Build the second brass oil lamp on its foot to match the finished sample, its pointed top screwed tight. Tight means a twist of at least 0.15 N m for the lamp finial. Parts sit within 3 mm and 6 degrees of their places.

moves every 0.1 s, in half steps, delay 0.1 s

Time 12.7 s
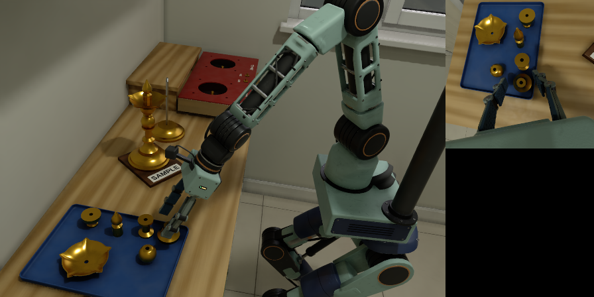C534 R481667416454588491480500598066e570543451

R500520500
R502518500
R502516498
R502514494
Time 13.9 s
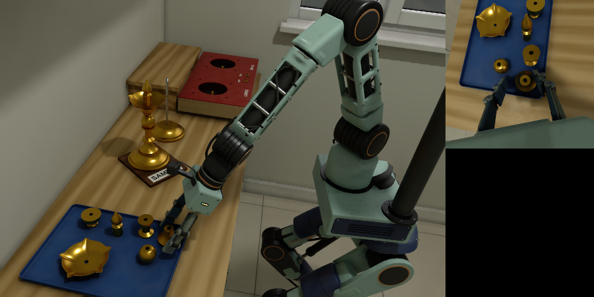C534 R482674410454588491480500598067e568546444

hold
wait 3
R500502500
R500502504
R498502506498500500503
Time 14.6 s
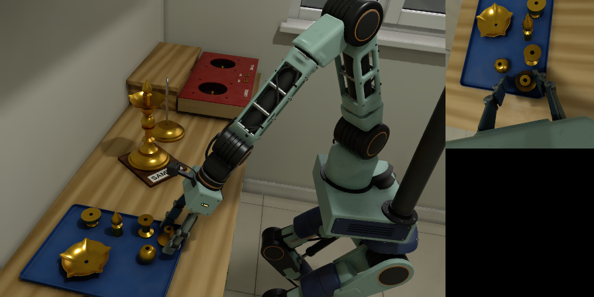C534 R482674410454588491480500598066e568546443

R499502508
R499500508500500500497
R498500506
R498502506
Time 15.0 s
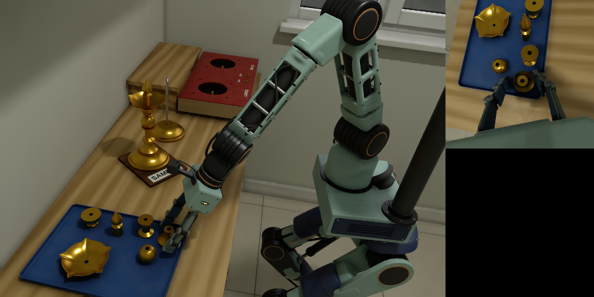C534 R482674411454588490480500598063e568546444

R500504506
R500506504
R500506500
R500506498
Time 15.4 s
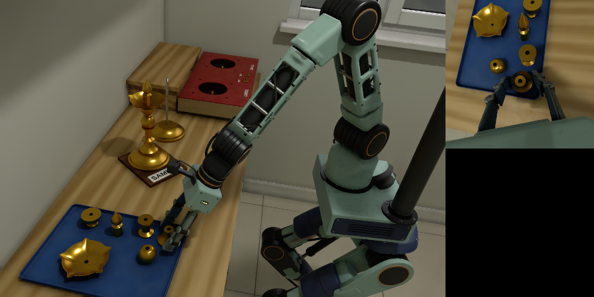C534 R482675412454588490480500598063e568546444

R500508498
R500508500
R498506500
R498506500
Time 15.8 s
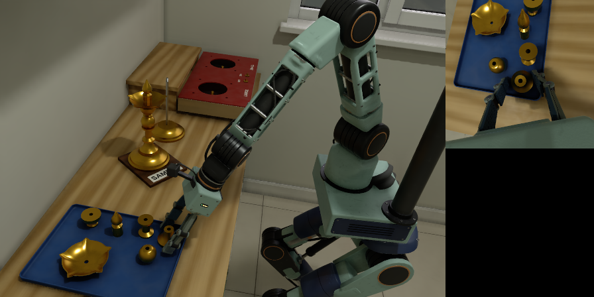C534 R482676412454588490480500598063e567547443

R500506500
R500500500
hold
hold
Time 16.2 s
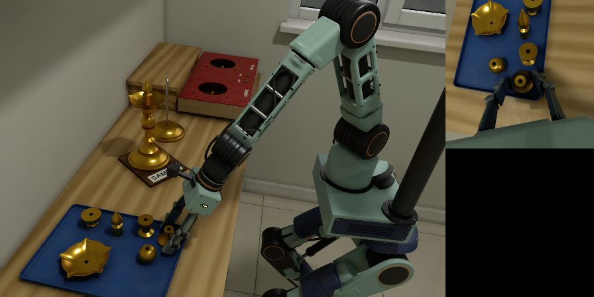C534 R482676412454588490480500598063e567547443

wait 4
R498498500
hold
hold
hold
R502500502498500500503
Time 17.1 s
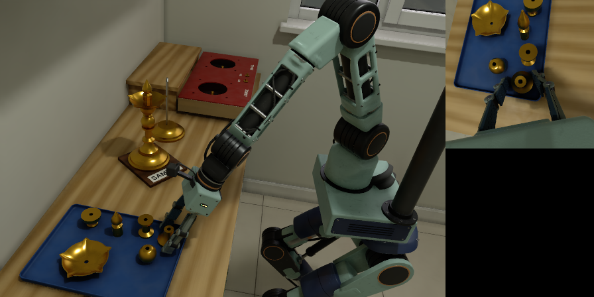C534 R482676412454588490480500598063e567547443

R502500506498500500460
R500500504500500500460
R500500500500498500460
R500500498500500500460
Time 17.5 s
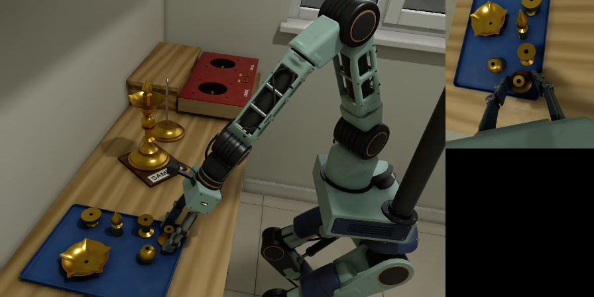C534 R482676413454588490480501598060e567546444

R500500500500500500490
R500500500500500500490
R500500500500500500490
hold
hold
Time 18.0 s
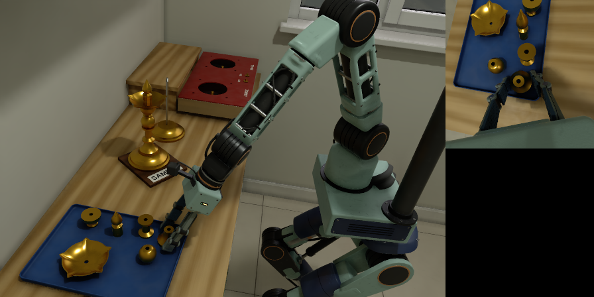C534 R482676413454588490480501598055e567546444

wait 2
R502496500
R502492500
R500484500
R500478500
R500474500
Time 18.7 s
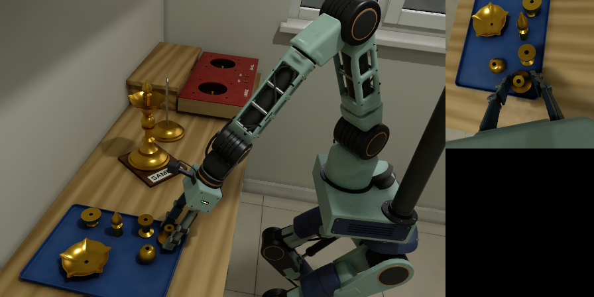C534 R482674413454588490480501598055e568546445

R500470502
R500468500
R500470500
R500474500
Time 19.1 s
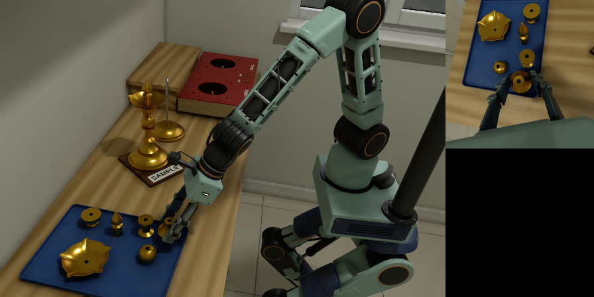C534 R482668413454588490480501598055e570544449

R500476500
R500482500
R500488500
R500492500
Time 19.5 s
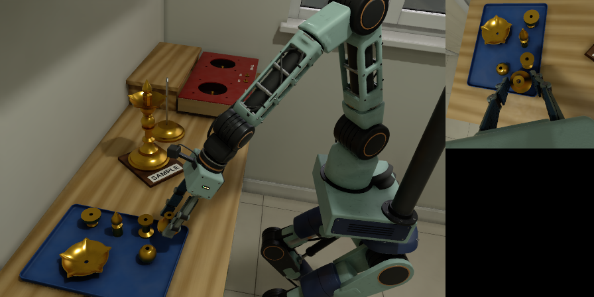C534 R482664413454588490480501598055e572542451

hold
hold
hold
R503494508
R503488516500502500500
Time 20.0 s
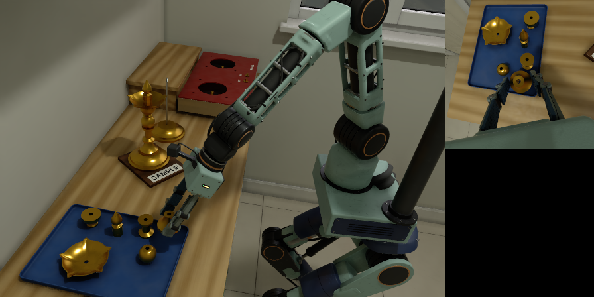C534 R482664413454588490480501598055e573542451

R506480524500504500500
R506476530500506500500
R511470539500508500500
R514464549500508500500
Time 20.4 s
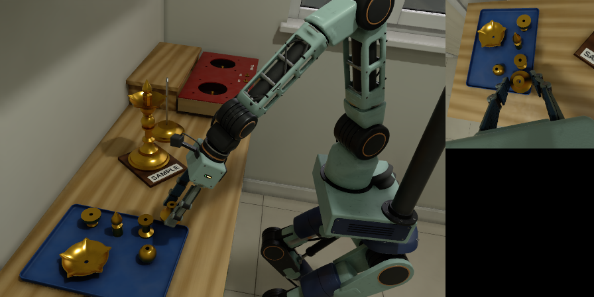C534 R483660419453588491483501599055e576541454

R515460557500508500500
R515458563500510500500
R515456567500512500500
R516456569502512500500
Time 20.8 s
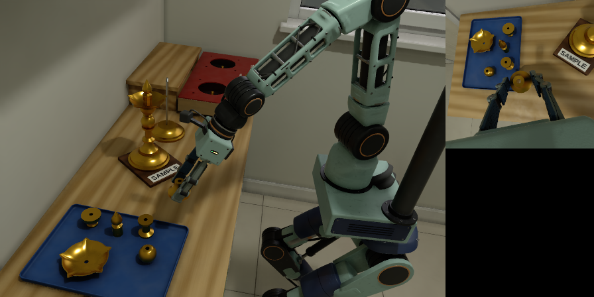C534 R486652430453588494489501599055e586537460

R514454569502512500500
R513454567500512500500
R511454567500512500500
R509456565500510500500
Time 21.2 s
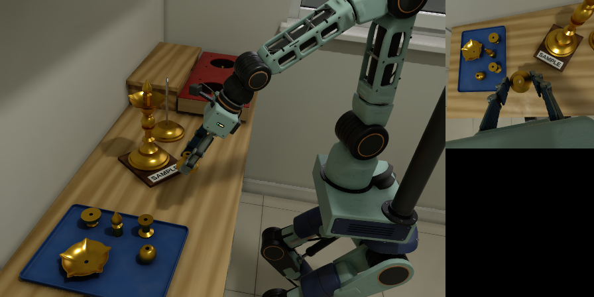C534 R490642445453588498498501600055e597536465

R506458570502512500500
R504460572502512500500
R502460572500512500500
R500460570500510500500
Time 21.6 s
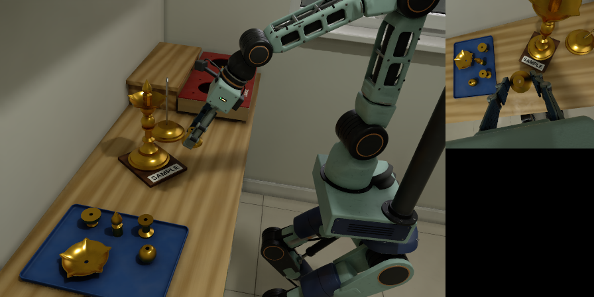C534 R491632462453588503507501600055e605535467

R498462572502512500500
R496462573502512500500
R494464575500512500500
R490468573500512502500
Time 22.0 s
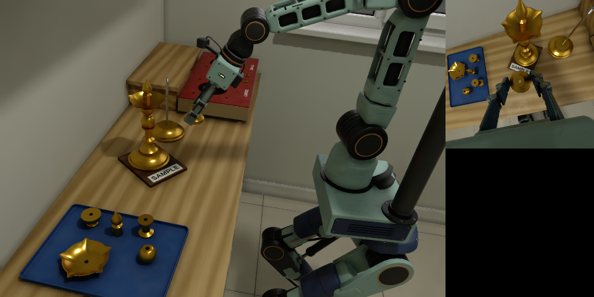C534 R491624478454588507516500599055e608535468

R484472574502512502500
R482476574502510500500
R482478576500510500500
R482478574500512500500
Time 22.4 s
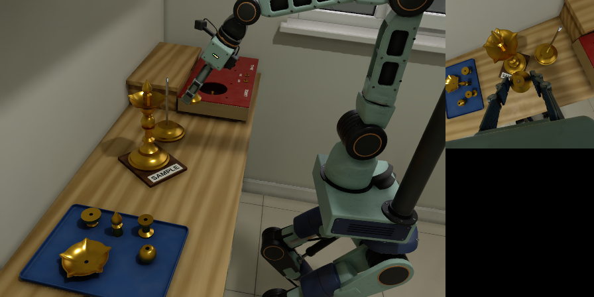C534 R488619495455588511524500597055e604535468

R476480576502512502500
R470484577502512502500
R466490575500512502500
R464492571500510500500
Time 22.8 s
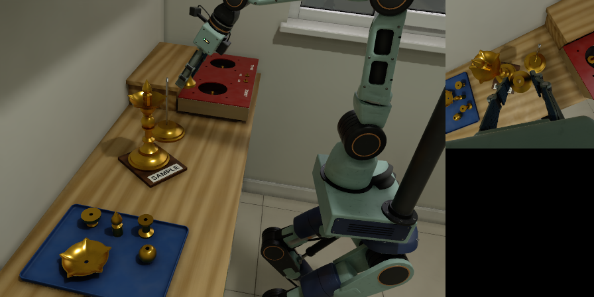C534 R482615512456588515533500595055e595536469

R461496569502510500500
R461496567502512502500
R463498557502512502500
R466500547502508502500
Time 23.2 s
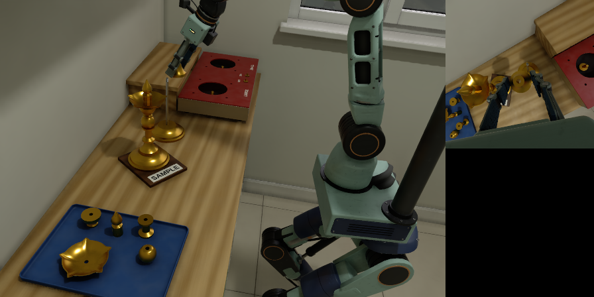C534 R474615527457589519540500591055e581538472

R471502538500506502500
R477500534500506502500
R482500526
R487500517502504500500
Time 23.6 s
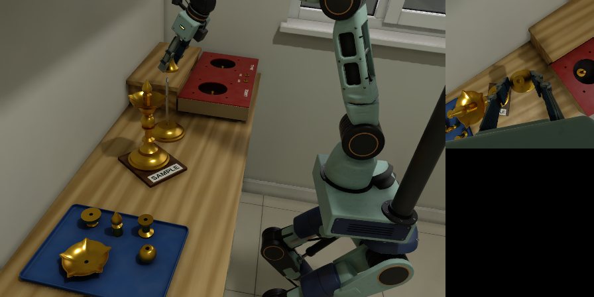C534 R467616535458588521545500589055e572542475

hold
hold
R502496500500500502500
hold
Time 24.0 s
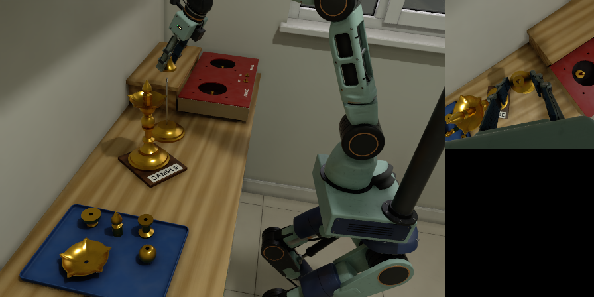C534 R466616537458588522546500589055e570543476

hold
R500502500
R498506500
R498510500
